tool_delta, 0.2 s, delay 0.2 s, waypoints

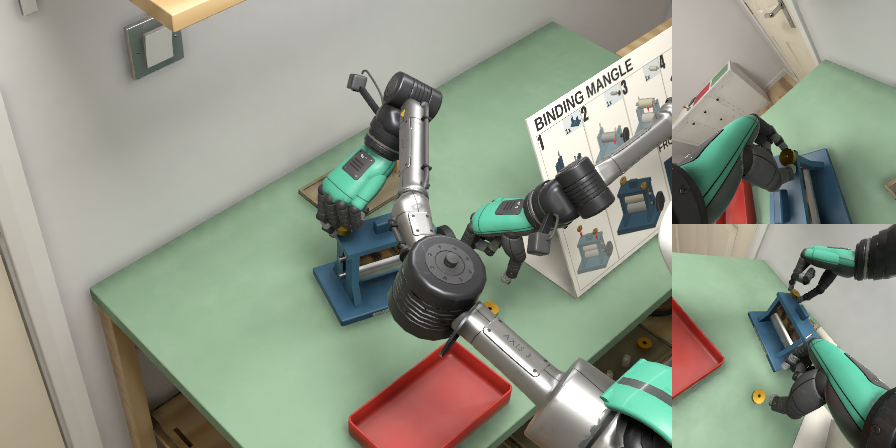R 228 1044 974, 0 100 0, -86 0 50, 26, tips 15 18 125, 16 75 126, 6 44 74, -10 40 66, -21 39 59. L 18 1013 1032, 0 100 0, 80 0 60, 13, tips 14 -28 124, 15 -66 125, 7 -45 63, -10 -43 56, -22 -41 51. Base. Camera 1967, 0 70 71, 100 -1 0

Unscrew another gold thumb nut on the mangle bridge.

R500500500500500499500t500500500i500500500m500500500r500500499l500500500 L500500499500500506502t500501500i500499500m500501500r500501500l500501501 B500500500
